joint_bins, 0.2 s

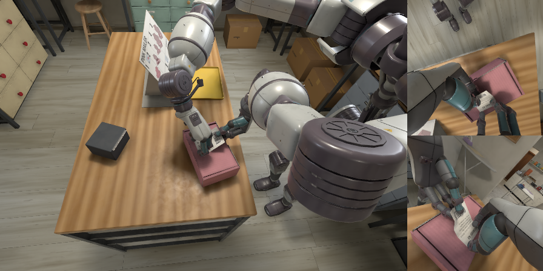R joints 118 45 -109 101 -56 54 111, 635 -91 916, 0 -1 -100, -32 95 -1, 40, tips 21 27 153, 30 88 154, 6 88 154. L joints 125 7 -116 124 -121 81 129, 546 -98 932, 91 7 -41, 41 3 91, 0, tips 22 -46 153, 30 -66 155, 6 -65 155. Torso joints 460. Base. Camera 774 295 1574, -21 -52 -83, -96 29 6

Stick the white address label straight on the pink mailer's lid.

128 128 128 128 128 128 128 86 128 128 128 128 128 128 128 128 128 128 127 129 130 128 130 131 5 128 131 128 128 126 128 128 125 128 128 128 128 128
